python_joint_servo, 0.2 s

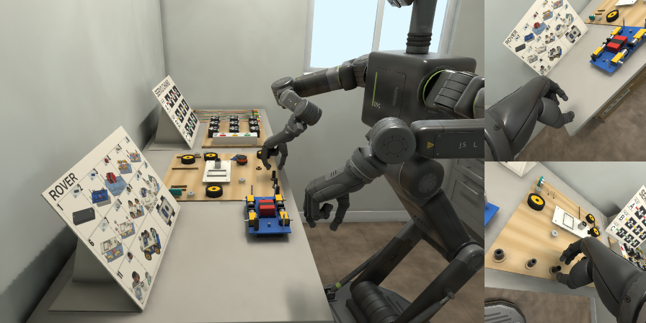R joints 68 40 -91 130 33 -105 112, 375 -147 60, -1 0 -100, 90 -44 -1, 24, tips 15 27 125, 23 66 126, 7 66 126, -10 40 66, -21 39 60. L joints 116 85 -120 111 90 -47 0, 428 382 152, 0 0 -100, -91 42 0, 15, tips 15 -26 124, 16 -68 125, 6 -44 74, -10 -40 66, -21 -39 60. Torso joints 337. Base. Camera 720 980 551, -19 -91 -38, -98 20 0
right.servo_j([1.188, 0.700, -1.581, 2.266, 0.580, -1.827, 1.946])
right.gripper.move(0.024)
right.move_thumb(0.015, 0.027, 0.125)
right.move_index(0.023, 0.066, 0.126)
right.move_middle(0.007, 0.066, 0.126)
right.move_ring(-0.010, 0.040, 0.066)
right.move_little(-0.021, 0.039, 0.060)
left.servo_j([2.022, 1.489, -2.099, 1.936, 1.571, -0.828, 0.003])
left.gripper.move(0.015)
left.move_thumb(0.015, -0.026, 0.124)
left.move_index(0.016, -0.068, 0.125)
left.move_middle(0.006, -0.044, 0.074)
left.move_ring(-0.010, -0.040, 0.066)
left.move_little(-0.021, -0.039, 0.060)
torso.move(0.337)
base.move(0.000, 0.000, 0.000)

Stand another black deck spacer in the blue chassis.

right.servo_j([1.157, 0.692, -1.603, 2.241, 0.535, -1.802, 1.953])
right.gripper.move(0.011)
right.move_thumb(0.015, 0.034, 0.125)
right.move_index(0.024, 0.059, 0.126)
right.move_middle(0.007, 0.060, 0.126)
right.move_ring(-0.010, 0.040, 0.065)
left.gripper.move(0.014)
left.move_index(0.015, -0.067, 0.125)
left.move_middle(0.006, -0.043, 0.073)
left.move_little(-0.021, -0.040, 0.059)
